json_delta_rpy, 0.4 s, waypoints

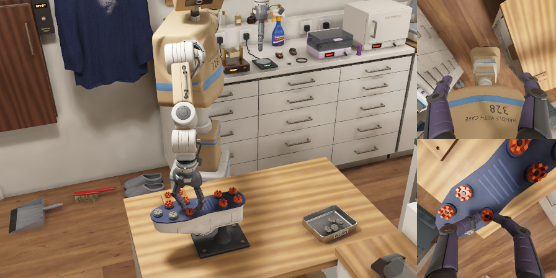R 104 -759 988, 0 0 -100, 94 -33 0, 17, tips 0 -16 145, 0 17 146. L 283 -28 1268, 0 0 -100, 0 -100 0, 126, tips 0 75 146, 0 -74 147. Base. Camera 361 -1873 1880, -14 86 -50, 99 14 -4

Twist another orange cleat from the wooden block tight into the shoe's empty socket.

{"right": {"position": {"x": 0.2, "y": -0.1, "z": -0.2}, "rotation": {"roll": -0.1, "pitch": 0.0, "yaw": -0.6}, "grip": 0.15, "thumb": {"thumb_x": 0.0, "thumb_y": -2.4, "thumb_z": 0.1}, "index": {"index_x": 0.0, "index_y": 2.0, "index_z": 0.1}}, "left": {"rotation": {"roll": -0.1, "pitch": -0.1, "yaw": 0.0}}, "base": {"forward": 0.4, "left": 0.1, "turn_left": 0.0}}
